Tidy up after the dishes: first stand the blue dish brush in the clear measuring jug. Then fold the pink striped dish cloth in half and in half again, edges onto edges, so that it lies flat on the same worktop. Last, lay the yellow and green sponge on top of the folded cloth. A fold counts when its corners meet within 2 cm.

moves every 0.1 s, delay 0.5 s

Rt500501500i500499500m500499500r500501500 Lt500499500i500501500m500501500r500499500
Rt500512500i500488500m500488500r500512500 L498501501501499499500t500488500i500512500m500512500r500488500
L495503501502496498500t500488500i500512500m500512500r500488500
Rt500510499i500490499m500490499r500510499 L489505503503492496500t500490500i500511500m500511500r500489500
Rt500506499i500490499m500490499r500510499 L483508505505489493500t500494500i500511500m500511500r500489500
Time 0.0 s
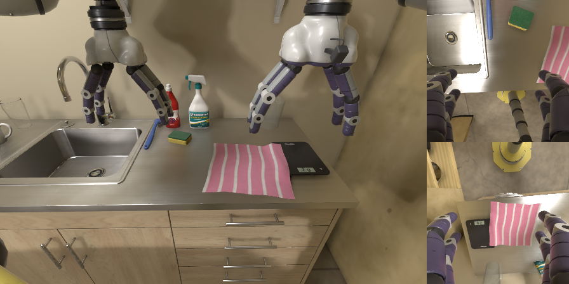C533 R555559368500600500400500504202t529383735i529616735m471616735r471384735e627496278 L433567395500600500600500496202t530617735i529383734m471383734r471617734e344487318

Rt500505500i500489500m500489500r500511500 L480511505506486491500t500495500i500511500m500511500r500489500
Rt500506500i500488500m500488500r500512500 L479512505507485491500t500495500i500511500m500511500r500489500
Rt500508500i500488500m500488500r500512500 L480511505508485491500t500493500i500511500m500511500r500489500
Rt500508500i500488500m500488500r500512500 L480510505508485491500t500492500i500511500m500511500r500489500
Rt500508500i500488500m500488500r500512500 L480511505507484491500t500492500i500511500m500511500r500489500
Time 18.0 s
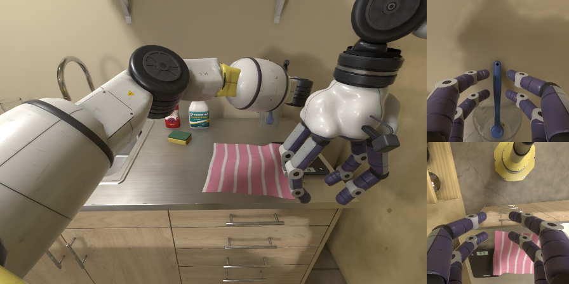C533 R560582333500600500400500504055t529460734i529540734m471540734r471460734e653499261 L572576495504526597600500496041t530534734i529467734m471466735r471534735e468532357

L499487470i500498500
L496487463496500501500
L492490460492499501500e482470495
L487495461487499501500e478471496
L483502465482500502500e475477499
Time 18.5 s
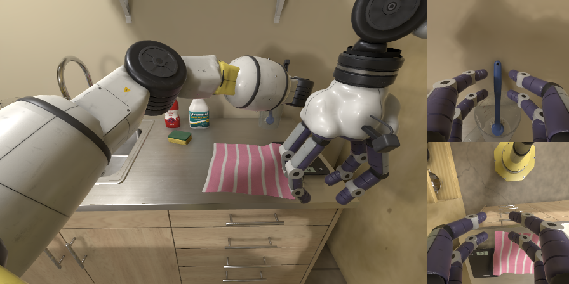C533 R560582333500600500400500504055t529460734i529540734m471540734r471460734e654499261 L572575492504525597600500496053t530540735i529461735m471460735r471539735e467530357

L481507470480500502500
L481510476479500502500
L483511478479500502500
R500500501 L483511478479500502500
R497501505 L483512478479500502500
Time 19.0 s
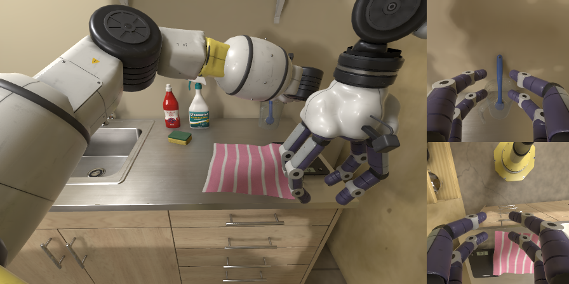C533 R560582333500600500400500504055t529460734i529540734m471540734r471460734e653499261 L567571472504536593600500495055t530540734i529460735m471460735r471540735e457515355

R492503511 L483511479480500501500
R484506522500501500500 L483512479480500501500
R478508532500502500500 L482512480480500502500
R473510539 L483512480480501502500
R471512542501502499500 L483513480480500502500
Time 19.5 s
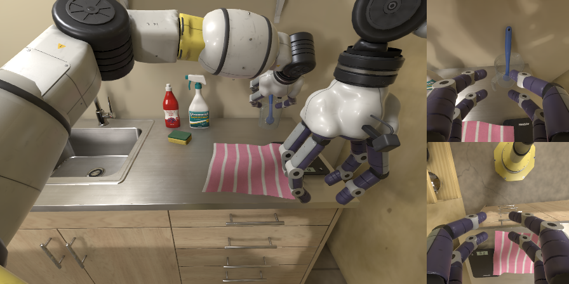C533 R560582333500600500400500504055t529460734i529540734m471540734r471460734e654499261 L558577457504566575600501493055t530540734i529460735m471460735r471540735e444510357

R469512545 L482514479479500502500
R469512545502502500500 L482515479480501502500
R471515544 L483517478480501502500
R473518540503501500500 L483521479481500502500
R478522533503501500500 L484525481483500502500
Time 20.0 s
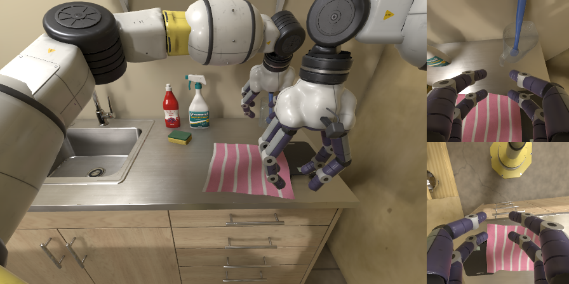C533 R549586348500600498400500506055t529460734i529540734m471540734r471460734e642501272 L549584445503588548600501491055t530540734i529460735m471460735r471540735e437513360

R483525524 L486528484485500501500
R489527516503501501500 L490529487489500501500e498516507
R493527510 L494528491492500501500
R497521506 L496521494495500501500
R498514504 L497514497497500501500
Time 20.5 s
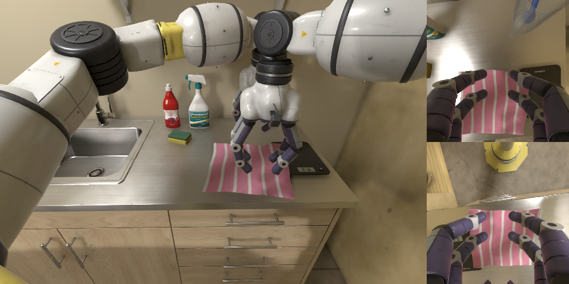C533 R533593370501600497400501509055t529460734i529540734m471540734r471460734e619508289 L539593432501599516599500490055t530540734i529460735m471460735r471540735e434520364

L498506499
R500501500 L500501499
hold
R500500500
hold
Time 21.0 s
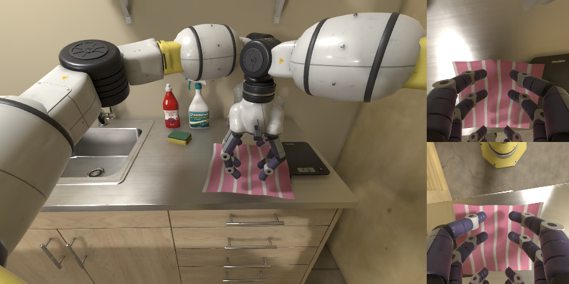C533 R529607377500600499401500510055t529460734i529540734m471540734r471460734e612516295 L535607426500600501599500489055t530540734i529460735m471460735r471540735e432529367

R500501497499500500500 L500501503501500500500
R500503494498500500500 L501503507502499500500
R500507489496501500500 L502507515504499499500
R500510485494501501500 L502510521506499499500
R500513483493501501500 L502513522507498499500
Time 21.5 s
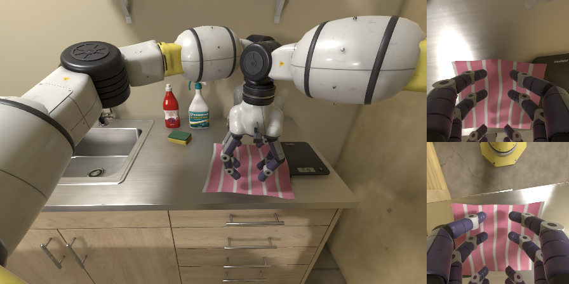C533 R528607377500600500401500510055t529460734i529540734m471540734r471460734e613516295 L535607426500600500599500490055t530540734i529460735m471460735r471540735e432530368

R500515484493501501500 L503516521507498499500
R500516490 L502516513505499499500
R500515496498500500500 L501514505
R500510499 L500510500
R500506500 L500506500
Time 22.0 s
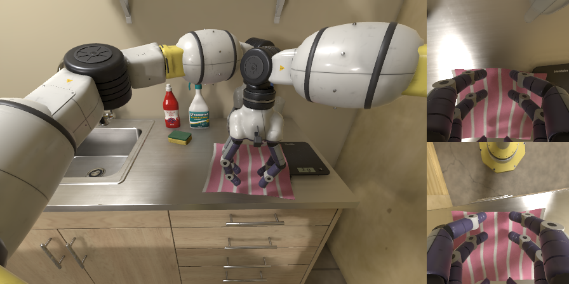C533 R528611371499600493401500511055t529460734i529540734m471540734r471460734e614518296 L535611433500600507600500491055t530540734i529460735m471460735r471540735e433531368

L500503501
R500501500
L500502500
hold
hold
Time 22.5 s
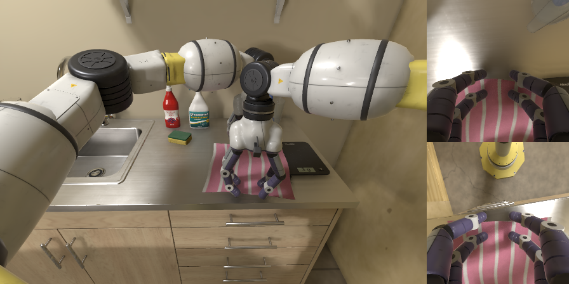C533 R528618368499599488401500512055t529460734i529540734m471540734r471460734e615522297 L536618438501599512600500493055t530540734i529460735m471460735r471540735e433534369

R500501500 Lr500501500
R500502500m500501501
hold
L500503500
hold
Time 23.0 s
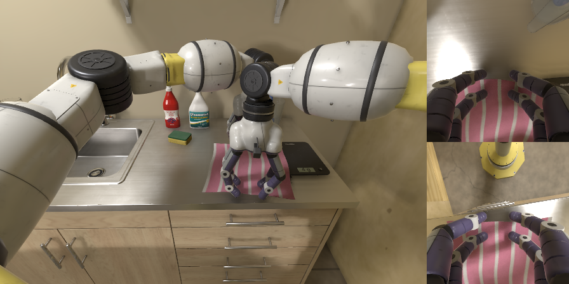C533 R528618368499599488401500512055t529460734i529540734m471540734r471460734e615522297 L536618438501599512600500493055t530540734i529460735m471460734r471540735e433534369

hold
Rt500505500i500496500m500496500r500504500 Lt500495500i500506499m500504500r500496500
Rm500495500 Lr500495500
Rt500505500i500496500r500504500 Lt500495500i500505500m500504500
Rt500504500i500496500m500496500r500504500 Lt500495500i500504500m500504500r500496500
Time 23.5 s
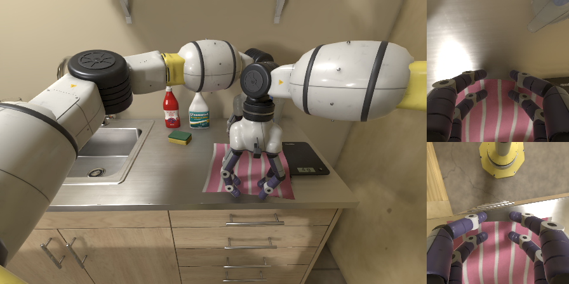C533 R528618368499599488401500512055t529460734i529540734m471540734r471460734e615522297 L536618438501599512600500493055t530540734i529460735m471460734r471540734e433534369

Rt500504500i500496500m500496500r500504500 L500502501i500504500m500504500r500496500
Rt500504500i500496500m500496500r500504500 Lt500496500i500505500m500504500r500496500
Rt500504500i500496500m500496500r500504500 Lt500496500i500504500m500504500r500496500
Rt500504500i500496500m500496500r500504500 L500502500t500496500i500504500m500504500r500496500
Rt500504500i500496500m500496500r500504500 Lt500496500i500504500r500496500
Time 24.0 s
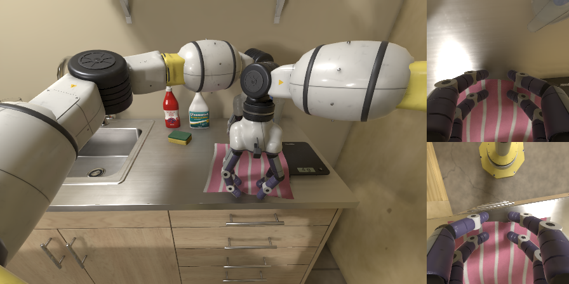C533 R528618368498599488401500512045t529466734i529536734m471536734r471464734e615522297 L536618438501599512600500493044t530535734i529465734m471463734r471536734e433534369

Rt500504500i500496500m500496500r500504500 Lt500496500i500504500m500504500r500496500
Rt500504500i500496500m500502500r500504500 Lt500496500i500504500r500496500
Rt500504500i500496500r500504500 Lt500496500i500504500m500503500r500496500
Rt500504501i500496501m500503501r500504501 Lt500496500i500504500m500503500r500501500
Rt500504501i500496501m500502501 Lt500496500i500504500m500503500
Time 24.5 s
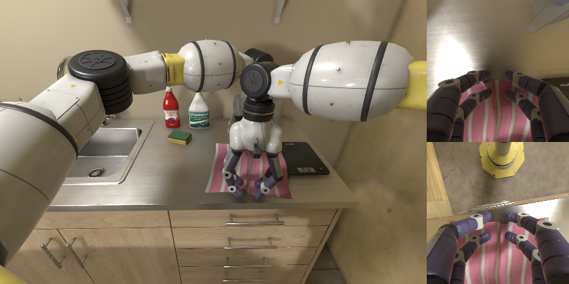C533 R528618368499599488401500512032t529472734i529530734m471530734r471469734e615522297 L536618438501599512600500493030t530528734i529472734m471469734r471531734e433535369

Rt500505500i500495500r500504500 Lt500496501i500504501m500503501
Rt500506500i500494500r500505500 Lt500496500i500504500m500503501r500502501
Rt500506500i500494500r500505500 Lt500495500i500505500m500503501
Rt500506500i500495500r500505500 Lt500495500i500506500m500504501
Rt500506499i500494499r500505500 Lt500495500i500505500m500505500
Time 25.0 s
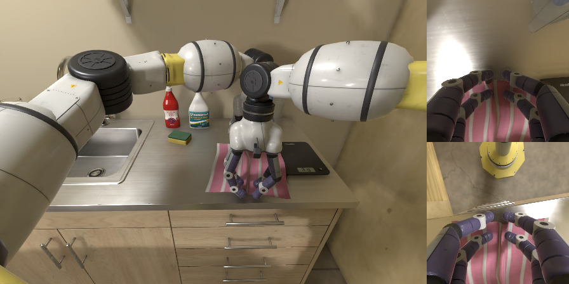C533 R529618368499599488401500512019t529479735i529524735m471531734r471474734e615522297 L536618438501599512600500493017t530521734i529478734m471473734r471527734e433535369

Rt500506499i500494499r500505500 Lt500495500i500505500m500505500
Rt500505500i500495500r500505500 Lt500495500i500506500m500506500
Rt500505500i500495500r500505500 Lt500495500i500506500m500505500
Ri500494499r500505500 Lt500494499i500507499m500505500
Ri500492499r500505500 Lt500495499i500507499m500505500
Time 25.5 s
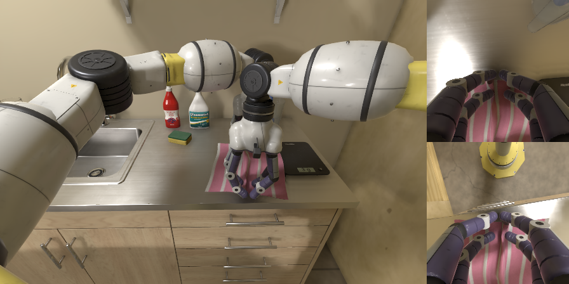C533 R529618368499599488401500512002t529488735i529516735m471531734r471481734e615522297 L536618438501599512600500493003t530513735i529485735m471477735r471529735e433534369

R500503500i500491498r500505500 Li500507498m500505500
Rr500505500 Lm500505500
Rr500505500 L500503500m500505500
Rt500507497i500491496m500497499r500503498 Lm500505500
Rt500513494i500481491m500487496r500511494 Lm500505500
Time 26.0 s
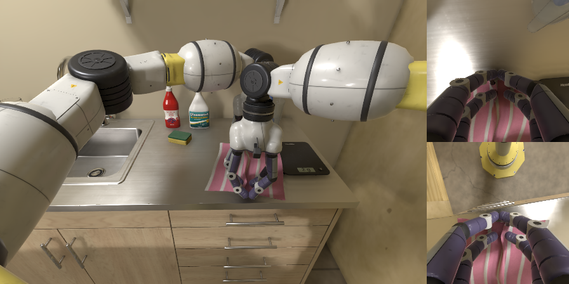C533 R529618368499599488401500512000t529492736i529513736m471531734r471488734e615522297 L536618438501599512600500493000t530509736i529488737m471485734r471529734e433534369

R500502500t500521490i500470485m500476492r500520489 Lt500491496i500513494m500506497r500493498
Rt500526486i500463480m500472489r500525486 Lt500483492i500524489m500515492r500482494
Lt500476488i500535482m500524486r500472489
Rt500525487 Lt500474487i500538480m500524486r500473489
Li500537480
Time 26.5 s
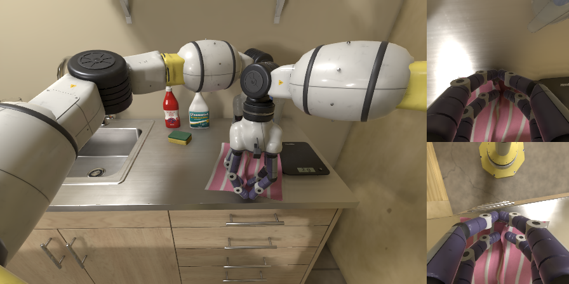C533 R528618368499599489401500512000t529491736i529512736m471529733r471495733e615522297 L536618438501599512600500493000t530510736i529488737m471493734r471528734e433535369

Lr500473489
hold
R500500500 L500500500
R500497500 L500498500
R500493500 L500493500
